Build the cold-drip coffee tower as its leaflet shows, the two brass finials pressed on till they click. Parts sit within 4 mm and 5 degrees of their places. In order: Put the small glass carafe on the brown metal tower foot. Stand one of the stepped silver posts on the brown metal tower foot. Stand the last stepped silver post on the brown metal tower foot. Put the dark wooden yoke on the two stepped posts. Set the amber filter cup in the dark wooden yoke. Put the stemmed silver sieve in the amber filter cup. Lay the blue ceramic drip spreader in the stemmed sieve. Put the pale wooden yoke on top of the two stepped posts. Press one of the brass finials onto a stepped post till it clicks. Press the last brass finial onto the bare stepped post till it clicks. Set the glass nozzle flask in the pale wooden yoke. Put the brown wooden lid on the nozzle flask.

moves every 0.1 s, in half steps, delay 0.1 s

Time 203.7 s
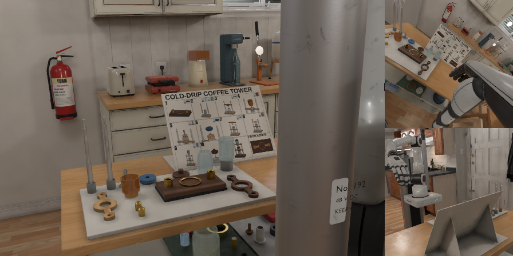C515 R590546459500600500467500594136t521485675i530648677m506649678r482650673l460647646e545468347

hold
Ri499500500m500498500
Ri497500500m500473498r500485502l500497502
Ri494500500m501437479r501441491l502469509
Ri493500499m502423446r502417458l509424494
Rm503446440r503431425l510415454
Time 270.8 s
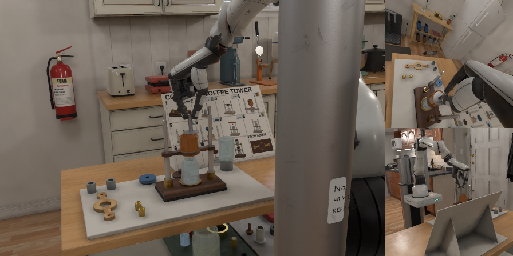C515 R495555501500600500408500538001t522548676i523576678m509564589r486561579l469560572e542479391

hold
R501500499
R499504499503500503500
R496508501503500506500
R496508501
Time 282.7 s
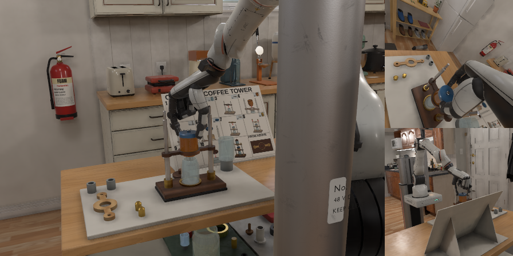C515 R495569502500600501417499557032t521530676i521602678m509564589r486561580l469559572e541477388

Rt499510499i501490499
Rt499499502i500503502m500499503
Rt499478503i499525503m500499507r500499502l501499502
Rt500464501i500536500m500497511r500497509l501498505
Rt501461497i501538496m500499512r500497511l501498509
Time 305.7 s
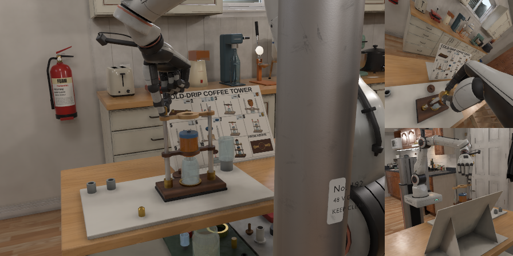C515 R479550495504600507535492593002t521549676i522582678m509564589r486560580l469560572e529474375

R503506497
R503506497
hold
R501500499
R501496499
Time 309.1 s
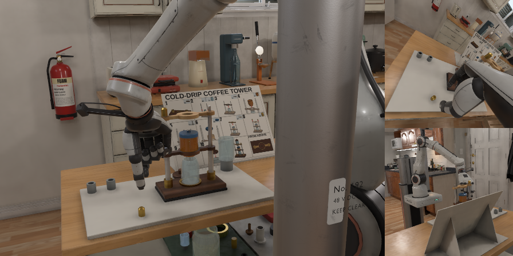C515 R464590462501600500503500600030t521531676i522602678m509562605r486557594l469555585e532471365

R496550501500498503500
R501534504
R503520503
R503508500
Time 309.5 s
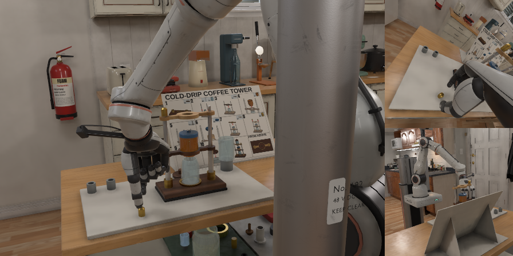C515 R463601462500600500501500600030t521531676i522602678m509562605r486557594l469555585e526473371

R503502500501500501500
hold
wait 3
R503496500
hold
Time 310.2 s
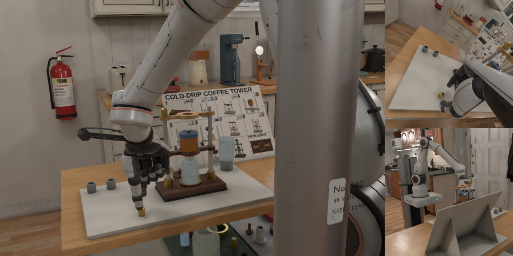C515 R463601462500600500501500600030t521531676i522602678m509562605r486557594l469555585e526474371

R501498501
hold
R503498500
hold
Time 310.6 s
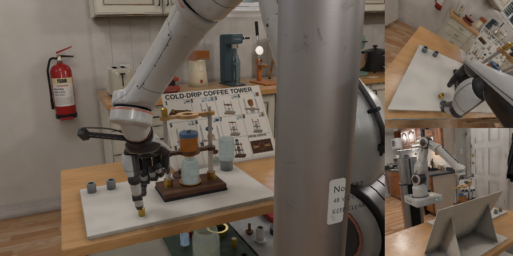C515 R463601462500600500501500600030t521531676i522602678m509562605r486557594l469555585e526474371

R503504500t500505500i499495500
R501516501
R501526501i500495500
R500532500t500504500i500495500
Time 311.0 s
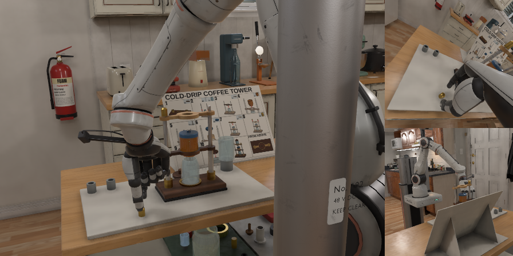C515 R463604462500600500501500600023t521535676i521598678m509562605r486557594l469555585e525474372

R500530500i500495500
R501522501t500504500i500495500
R503512500t500504500i500494500
R504506499t500504500i500494500
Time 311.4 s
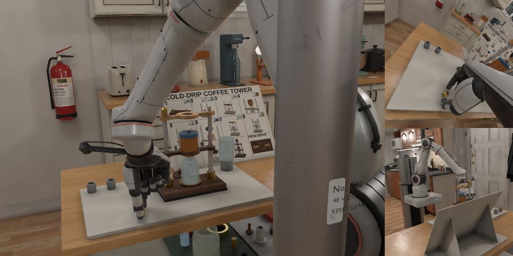C515 R462610463500600500501500600017t521539677i522593678m509562605r486557594l469555585e522476375

Rt500504500i500494500
Rt500504500i501494500
Rt500504500i501494500
Rt500504500i501494500
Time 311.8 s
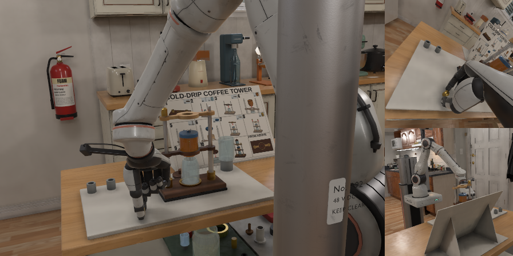C515 R463610463500600500501500600008t522544677i522585679m509562606r486557594l469555585e522476376

Rt499504500i500494500
Rt499500500i500498499
R501494499t501507498i501492497m500500498r500500498l501501498
R501486499t502514496i502486495m500499495r500500496l501501496
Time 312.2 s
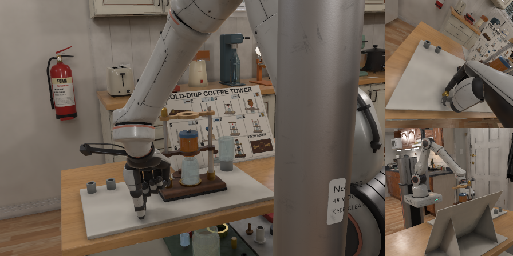C515 R463610463500600500501500600005t521545677i523582679m509562606r486557594l469555585e522476375

R504472501t503520494i503482494r500500496
R508458503m500500495r500500496l501501496
R516442504t502520494i503482494m500500495r500500496l501501496
R524428507r500500496
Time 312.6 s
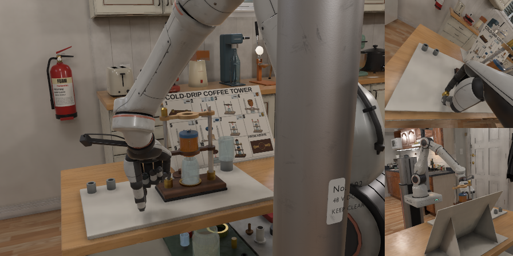C515 R464603463500600500501500600002t521547676i523580678m509562600r486557589l470557580e524474373

R534420511m500500496r500501496l500501497
R542412517t503519494i503482493m500500496r500501496l500501497
R552414519
R558416519m500500496r499501497l500501497
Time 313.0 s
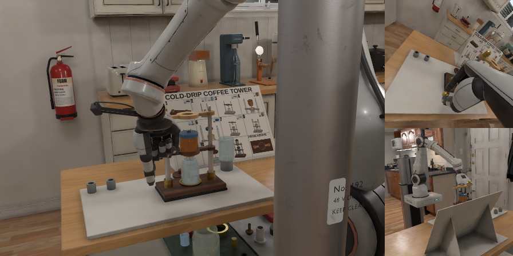C515 R471586466499600501501499600002t521547676i523580678m509562594r487558583l470558576e534471366

R564418522
R568416526m500501497r499502498l500501498
R568420529
R563422533m500502498r500502498
